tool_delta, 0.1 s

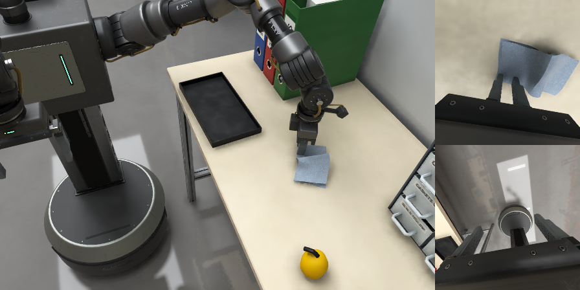R -345 518 415, 0 100 0, -94 0 -34, 110. L 240 756 662, 1 100 -1, -18 0 -98, 20. Camera 769, 0 75 66, 100 0 0

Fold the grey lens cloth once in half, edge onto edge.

R502498501500500500500 L500499513500499500499
